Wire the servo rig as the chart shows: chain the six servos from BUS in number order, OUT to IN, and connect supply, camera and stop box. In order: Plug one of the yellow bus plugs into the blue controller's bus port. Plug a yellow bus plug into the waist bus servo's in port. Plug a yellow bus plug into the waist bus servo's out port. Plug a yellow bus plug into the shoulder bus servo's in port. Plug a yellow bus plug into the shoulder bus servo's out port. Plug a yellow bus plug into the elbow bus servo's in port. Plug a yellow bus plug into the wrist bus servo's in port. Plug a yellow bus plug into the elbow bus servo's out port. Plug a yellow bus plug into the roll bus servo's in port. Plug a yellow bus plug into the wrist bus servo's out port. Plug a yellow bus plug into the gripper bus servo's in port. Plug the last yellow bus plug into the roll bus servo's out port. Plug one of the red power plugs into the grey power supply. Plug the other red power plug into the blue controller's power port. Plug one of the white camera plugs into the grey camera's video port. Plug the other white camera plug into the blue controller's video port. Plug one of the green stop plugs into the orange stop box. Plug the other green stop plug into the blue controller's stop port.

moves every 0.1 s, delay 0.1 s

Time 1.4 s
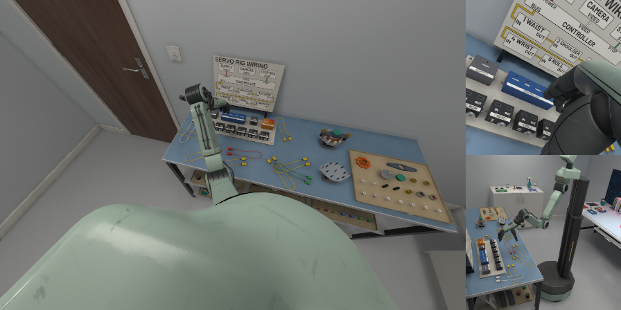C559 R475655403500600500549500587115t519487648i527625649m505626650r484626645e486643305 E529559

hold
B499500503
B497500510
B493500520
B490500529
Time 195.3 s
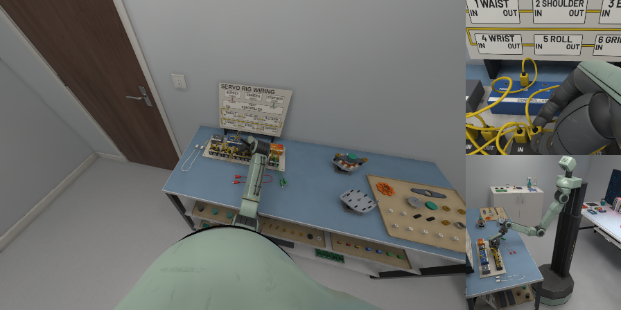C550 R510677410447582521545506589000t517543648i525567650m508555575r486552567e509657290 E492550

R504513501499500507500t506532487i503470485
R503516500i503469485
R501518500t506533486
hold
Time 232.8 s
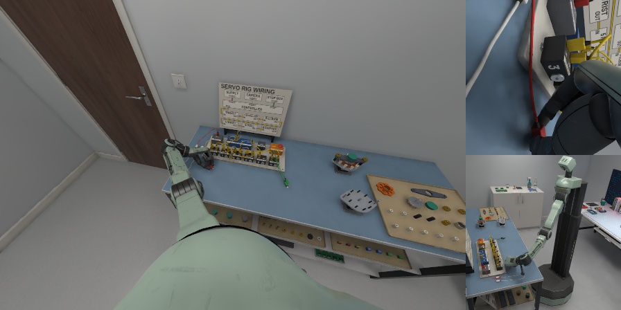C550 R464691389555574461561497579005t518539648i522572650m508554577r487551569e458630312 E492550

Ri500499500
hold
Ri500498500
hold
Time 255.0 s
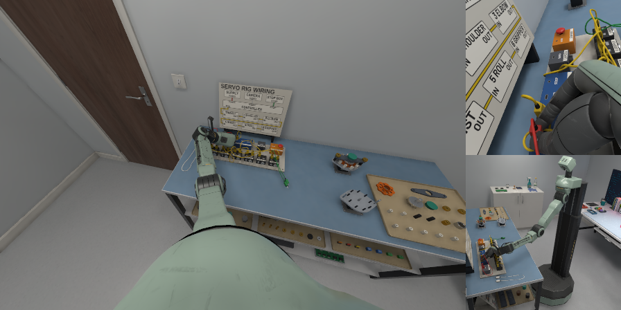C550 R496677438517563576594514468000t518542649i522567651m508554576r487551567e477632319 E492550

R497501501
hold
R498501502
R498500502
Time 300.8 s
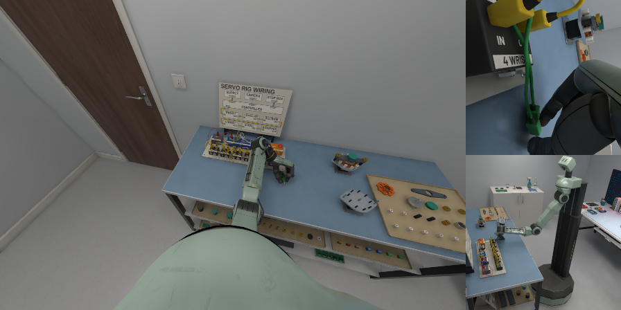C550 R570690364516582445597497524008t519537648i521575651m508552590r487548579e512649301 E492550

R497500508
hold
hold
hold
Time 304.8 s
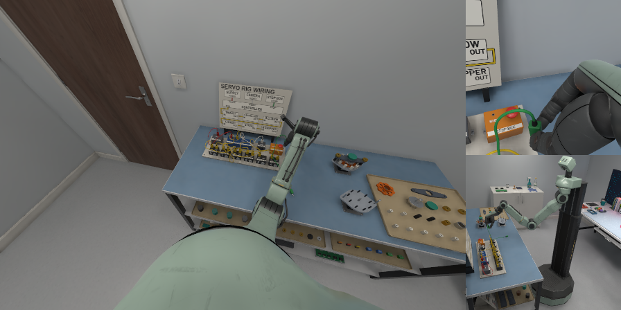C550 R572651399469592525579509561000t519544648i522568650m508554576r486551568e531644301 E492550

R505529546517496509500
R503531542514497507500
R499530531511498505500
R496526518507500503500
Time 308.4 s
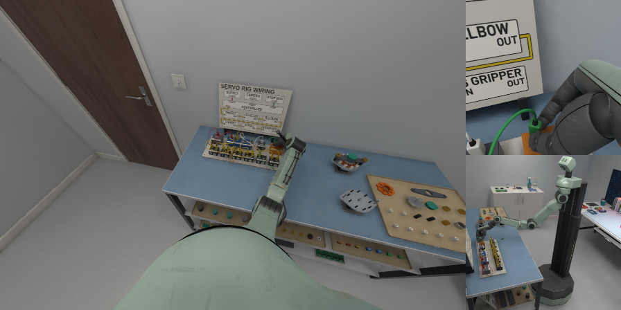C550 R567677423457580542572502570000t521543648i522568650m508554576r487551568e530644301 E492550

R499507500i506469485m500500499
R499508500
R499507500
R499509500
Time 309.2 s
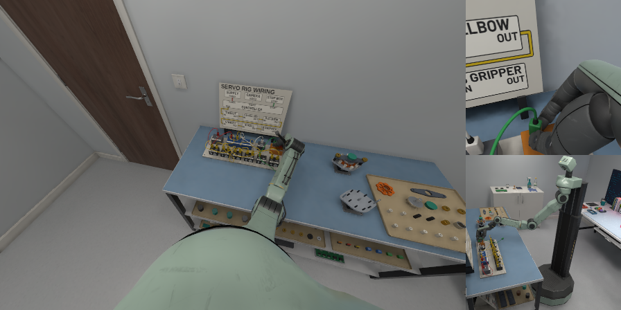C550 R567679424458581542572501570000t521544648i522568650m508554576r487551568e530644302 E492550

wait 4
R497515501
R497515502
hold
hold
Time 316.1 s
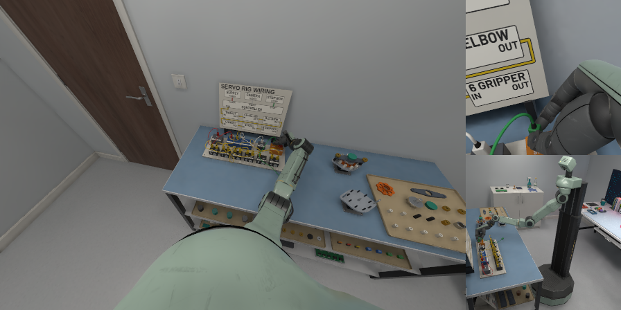C550 R568676424445573540564506577000t522543648i522567650m508554575r486552567e536639304 E492550

R498514499
Rt502531487
hold
hold
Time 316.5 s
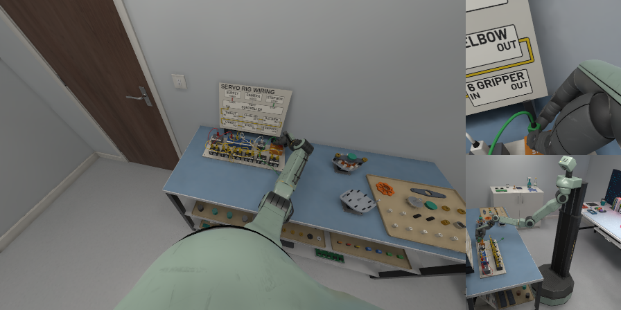C550 R568677425445573541564505577000t524543648i522567650m508554575r486552567e536639304 E492550

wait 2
R497514499
R496514498
R496515498t500531487i506470485
R496515498
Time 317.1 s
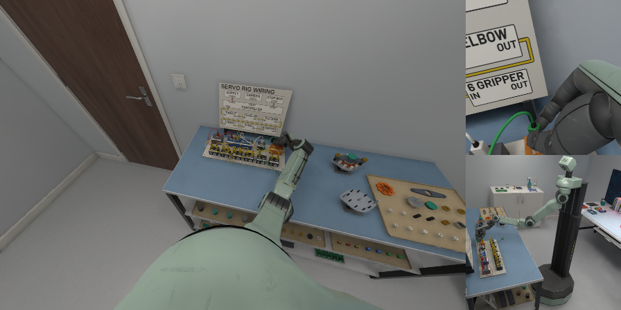C550 R568677425445573541564505577000t524543648i522567650m508554575r486552567e536640304 E492550

hold
hold
hold
R496514498
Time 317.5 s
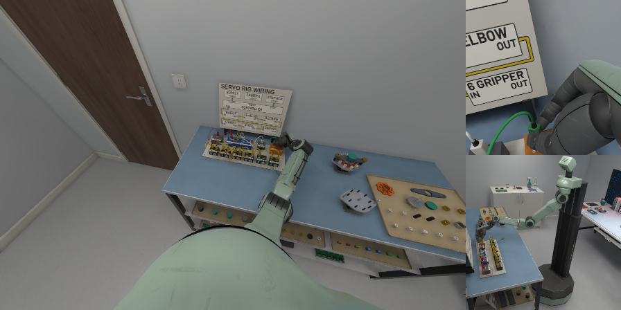C550 R568677424445573541564505577000t523543648i522567650m508554575r486552567e536640303 E492550

R496515498
hold
R495515498
hold
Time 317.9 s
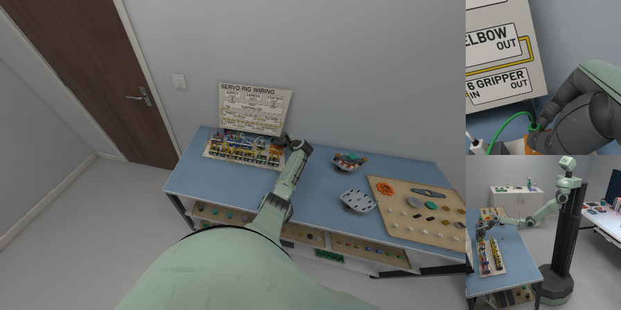C550 R568677424445573541564505577000t523543648i522567650m508554575r486552567e536640303 E492550

hold
hold
R496513498
hold
R496514498
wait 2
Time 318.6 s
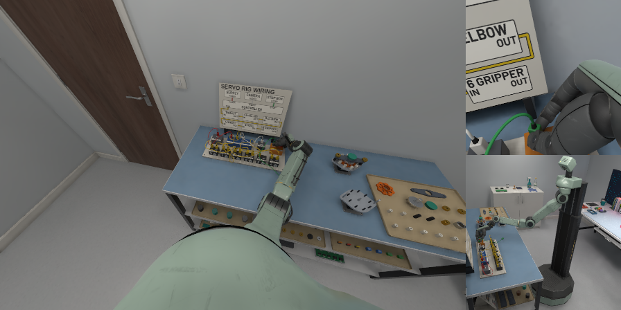C550 R567678424445573541564505576000t522543648i522567650m508554575r486552567e536640303 E492550

R498507499499500500500t500516495i503484494
R500501500500500500500t499500500i500499500
R501500500t500499500i500501500
R501499499
R503496497t501501499i500501499
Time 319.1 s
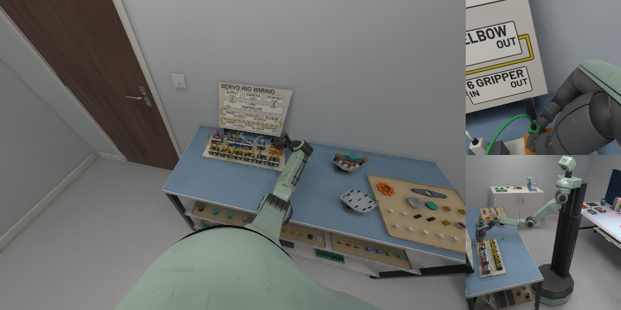C550 R568678424445573541564505576002t522540649i522568650m508554575r486552567e535641302 E492550

R506491495t501500499
R510481492t500499500i499502500
R512472488499501499500
R508473481494503496500t499499500m500499505r500498504
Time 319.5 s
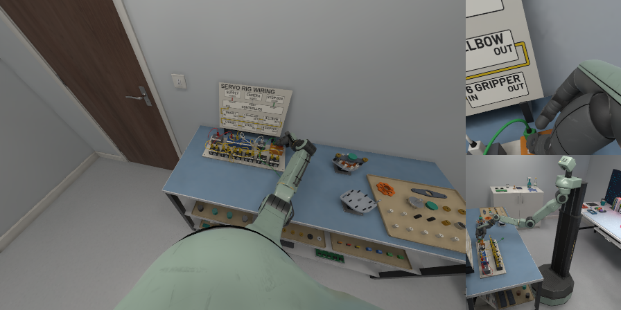C550 R570673421445573541564505576003t523540648i522569649m508554575r486552567e537641301 E492550

R502478474489505493500t498500500i500502500r500499506
R498481470487506491500t498500500i500502500m500499509r500499506
R493487465483508488500t498500500m500500505r500499507
R489494459478510485500
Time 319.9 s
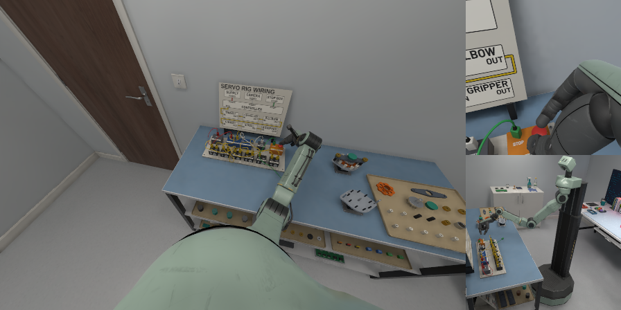C550 R573663410456582535571508570004t521539648i521572650m508553581r486551573e534644298 E492550

R487497456476511484500m500500503r500498505
R487499456476512483500
R487500456476512483500
R489503459475512483500m499500503
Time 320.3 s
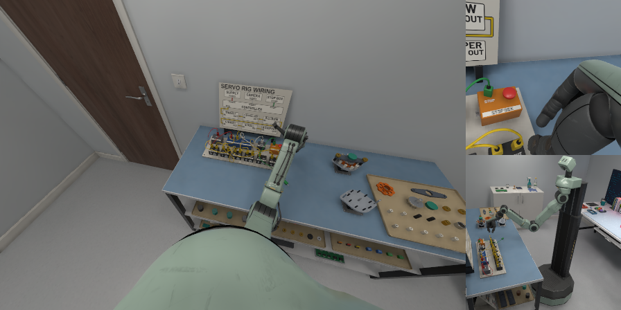C550 R569661390482598512584509553004t520539648i521573650m508552586r487549579e524648298 E492550

R492509465474512483500
R495516474476511485500m500500503
R499524491482508488500
R502526503488505492500
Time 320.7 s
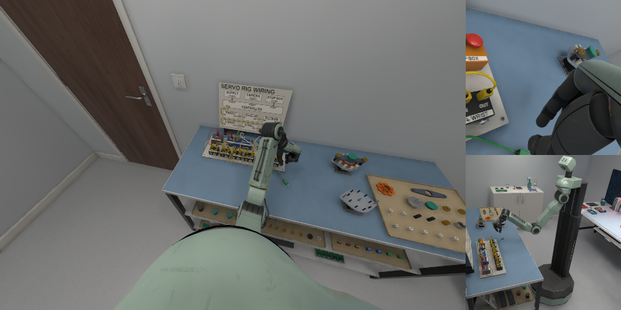C550 R567665374505598479594503534004t520539648i521573650m508552589r486548579e515650300 E492550

R502516504
R500504501498500499500
hold
hold
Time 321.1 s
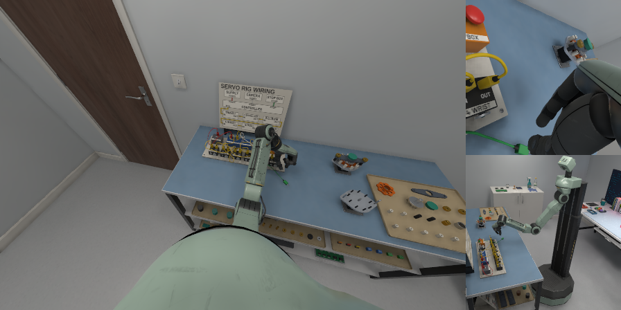C550 R568672374511594468595499530004t520539648i521573650m508552590r486548579e513648302 E492550

R502511495493497497500t499497500i499503500
R504521490486494493500
R503526489481492490500t500497500
R502526489479491489500
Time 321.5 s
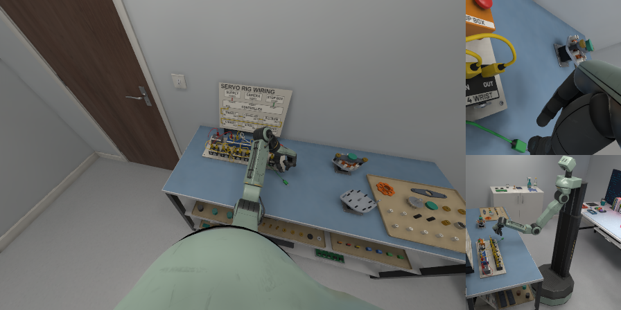C550 R569676371517589459594498534007t519537648i521575650m508552590r486548579e512649301 E492550

R502528489480491489500
R502529490483492491500
R502525492490495495500
R502518495
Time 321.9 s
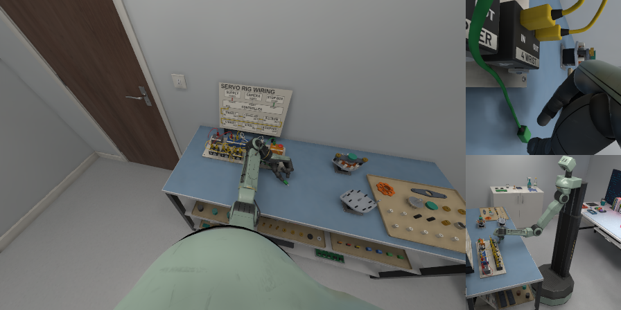C550 R571687365536569438588496547009t520536648i521576650m508552590r486548579e508651300 E492550

R501509498
R500503499
hold
R500501500
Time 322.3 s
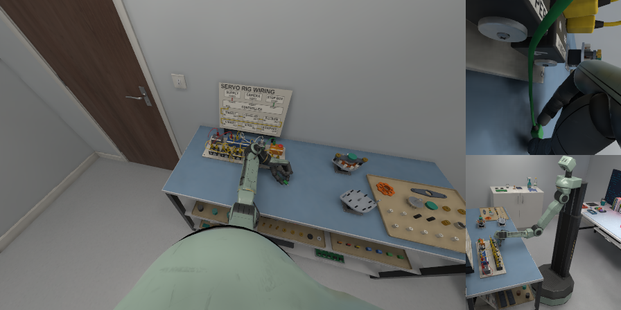C550 R571692364538567436587496549009t518536648i521576650m508552590r486548579e508651299 E492550

Rt501500501
Rt501504500i500496500
hold
Rt501505500
Rt501504500i501495500
Rt501504500i501495500
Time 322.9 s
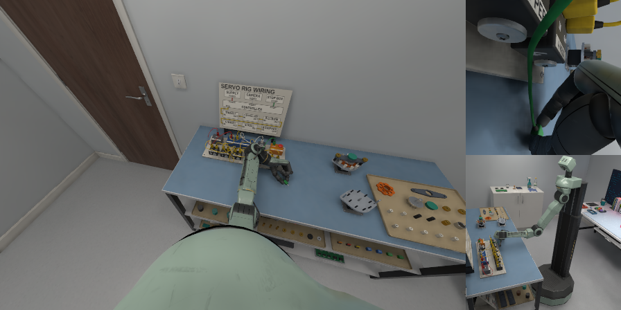C550 R572692364538567437587496549004t518540649i521574650m508552590r486548579e508651299 E492550

Rt501502499i500496499
Rt502510497i502489496m500500497r500500498
Rt502517494i503482493m500499496r500500496
Rt502519493i503480492
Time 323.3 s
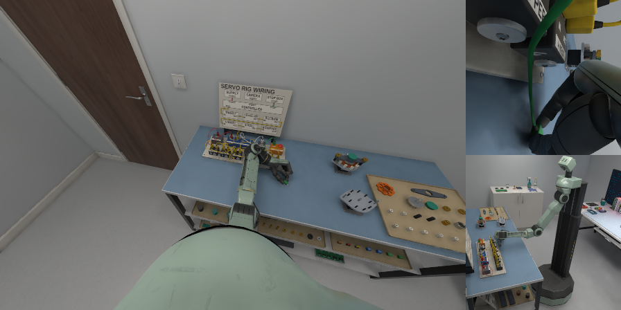C550 R572692364538567437587496549002t519541648i521572650m508552588r486549578e508651299 E492550

Rt502519494m500500496r500500496
Rm500500496r500500497
Rt503518494m500500496r500500497
Rm500500496r500501497
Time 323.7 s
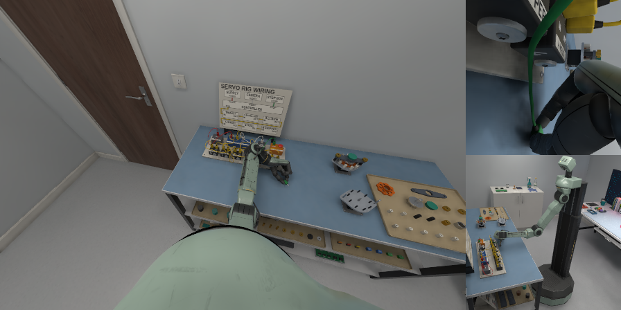C550 R572692364538567437587496549000t519542648i521571650m508552583r487549573e508651299 E492550

hold
R499499500m500500496r500501497
R499486501501500501500
R498469503504501502500t502516495i503484494m500501497r500501497
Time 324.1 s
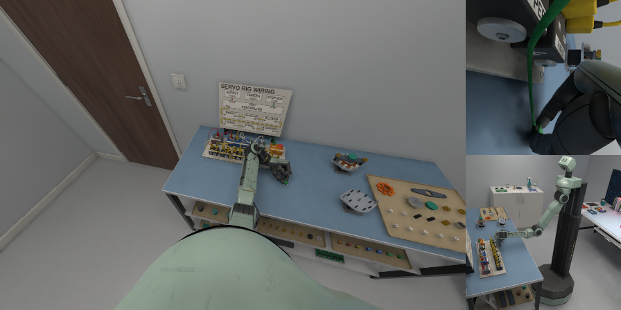C550 R571691364538567437587496549000t519542648i521571650m508552579r486550570e508651299 E492550

R496455507510503503500t502509497i502490497m500501498
R494447511515505505500t502511497i502488496m500501498r500502498
R491445515518506506500t502514496i502485495m500501499
R489447519521507507500t502516495i502484494
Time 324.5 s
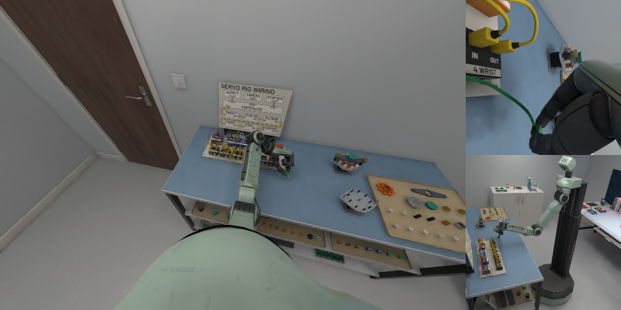C550 R569671369531580449590493543002t519542648i522571650m508553576r486551567e509650300 E492550

R486452524523507508500t502518494i503482493
R484459529525507509500t502519494i503481493
R479472535527508510500
R476484540528509510500
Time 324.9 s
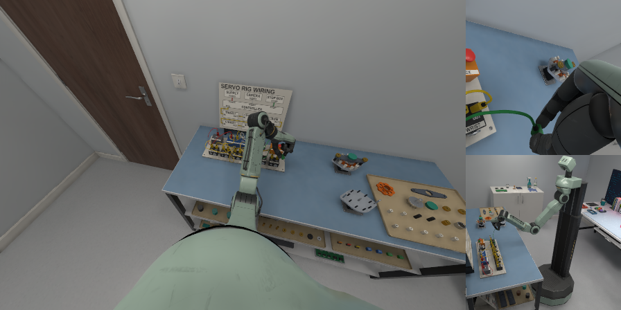C550 R561652382516597480595491530001t519542648i521571650m508554576r486552567e510645308 E492550

R474493543528508509500t503517494i503483494
R473498544528508509500t503519494i503481493
R473502544527508509500
R473506544527507509500
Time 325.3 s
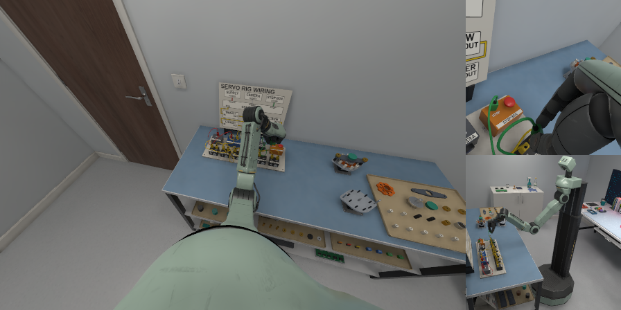C550 R549650403502598520599495514001t519542648i521571650m508554576r486552567e508642311 E492550

R473513543526506509500
R474521541524506508500
R476530536521506506500
R479536530517505505500
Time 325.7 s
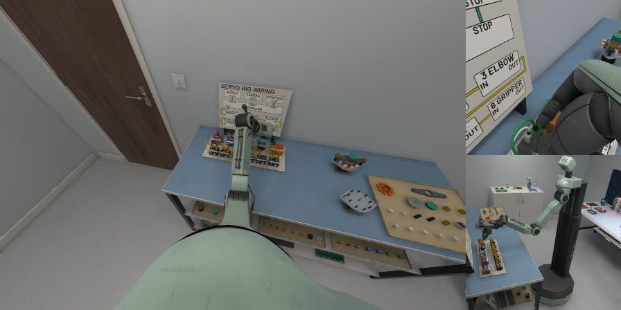C550 R537656423494584554600504504001t519542648i521571650m508554576r486552567e504644309 E492550

R483534520512503504500
R488527509507501502500
R493516502
R498506500t503516494i503483494
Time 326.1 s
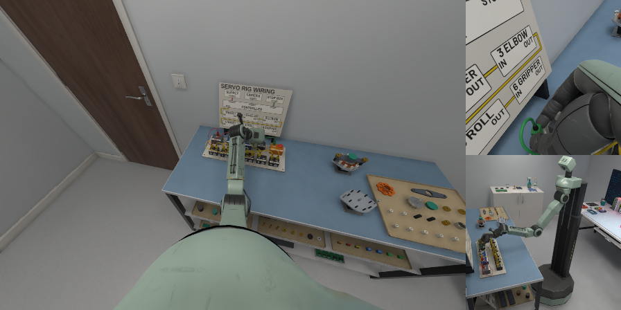C550 R530668431492575566600509501001t519542648i521571650m508554576r486552567e500646306 E492550

Rt502510497i502489497m500500499
Rt502508498i502491498
hold
Ri501490497
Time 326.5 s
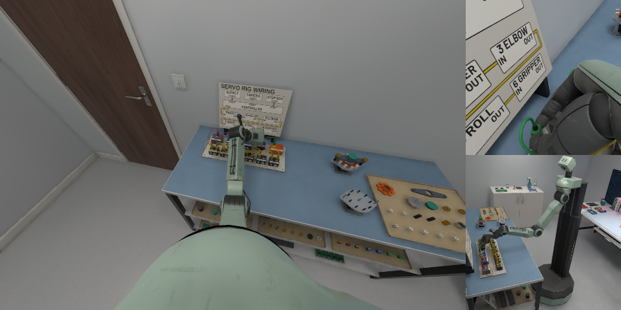C550 R530669431492574566600509501002t519542648i522572650m508554575r486552567e500647306 E492550

R497501500501500500500
R491504502501500499500
R488507502501500498500
R489508502
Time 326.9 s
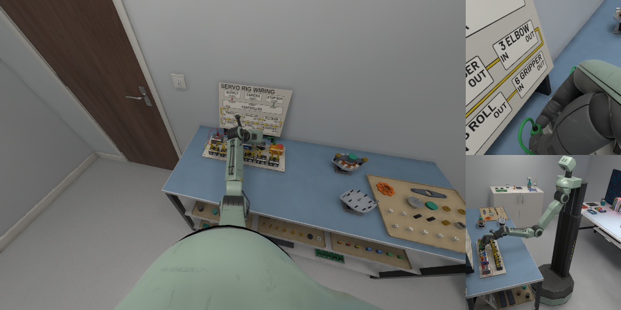C550 R528670432493574567600508501002t519541649i521571650m509554575r486552567e499647306 E492550

R493508501
R498506500
R500504499
hold
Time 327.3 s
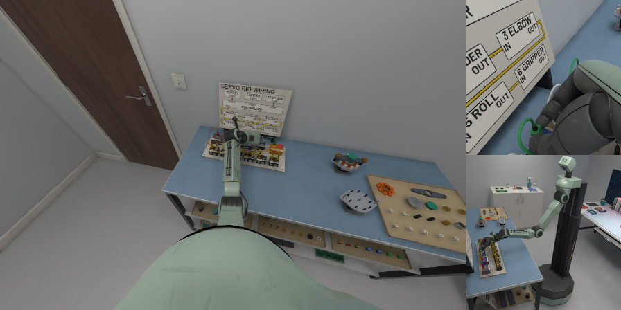C550 R526673432494574567600507501002t519541649i521571650m509554575r486552567e498648305 E492550

R499501500
R498501501
R499501501
R501502501
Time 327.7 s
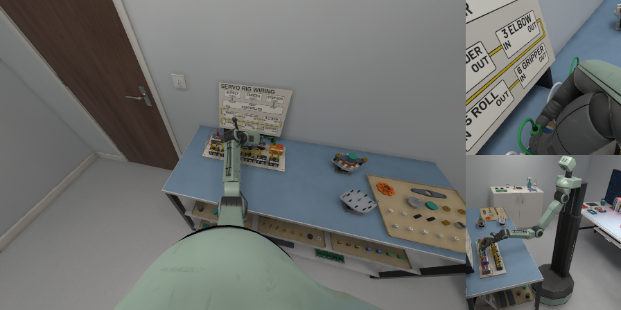C550 R525673432494574567600507501002t519541649i521571650m509554575r486552567e498648305 E492550

R501503500
R500504500
R500504499
Rt502511497i502489497m500500501
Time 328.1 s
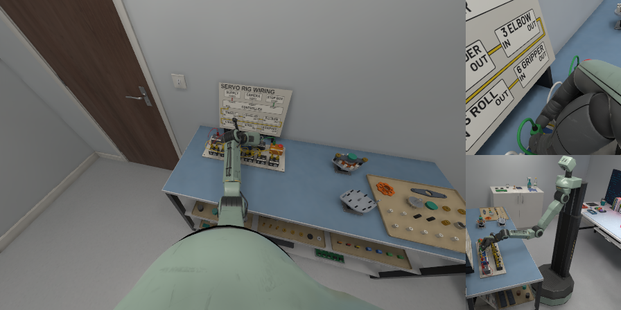C550 R526674432494573568600507501002t519541649i521571650m509554575r486552567e498648305 E492550

Rt501513496i502487496
Rt501515495i502485495
Rt502517494i503483494
R499503501t503526491i504475490r500500501
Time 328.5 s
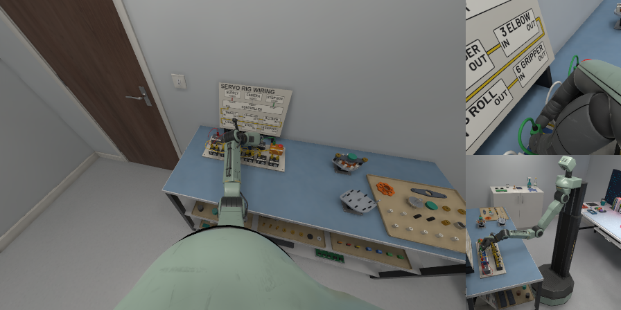C550 R526674432494573568600507501002t519542648i521571650m509554576r486552567e498648305 E492550

R499505501499500499500t504532487i506469486
R499506501
R499508501i506468485
R500507500
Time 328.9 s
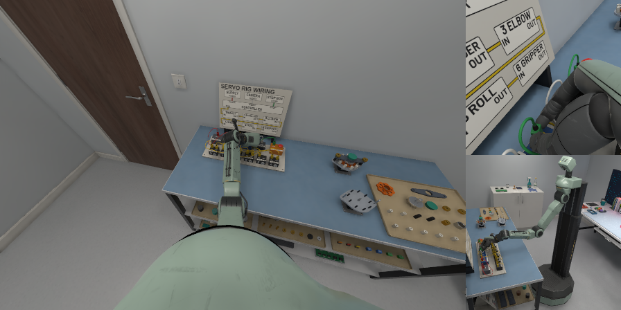C550 R526675432495574567600506501001t519543648i521571650m509554576r486552568e497648305 E492550

R500508500
R500509501
R500510501
R500512501
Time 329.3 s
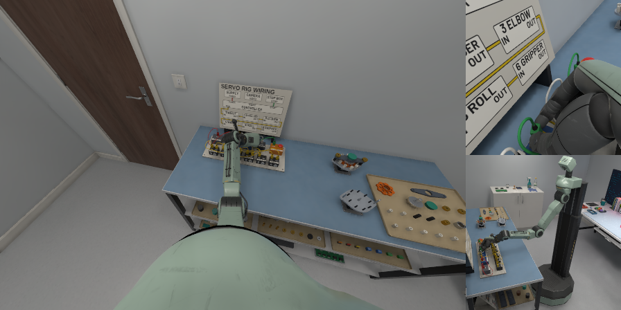C550 R526676433495573568600506502001t519543648i523570650m509554576r486552568e498648305 E492550

R500513500
R500513501
hold
hold
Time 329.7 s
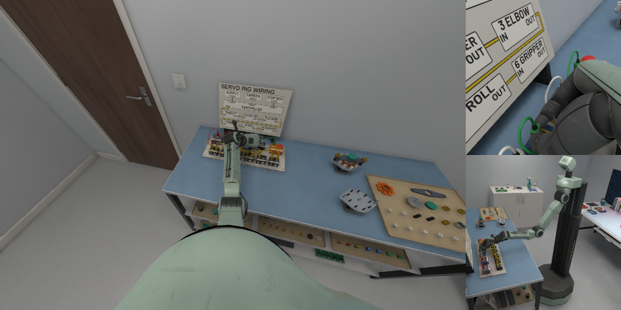C550 R526677433495573568600506501001t520543648i523570650m509554576r486552568e498648305 E492550

R500505501499500500500t503529488i504471487m500500501r500499500
R500500500500500500500t502516495i502484494m500499506r500498505
R500499499t500501499i499499499m500498509r500497509
R500498498t500495500i498504500m499500507r500500508
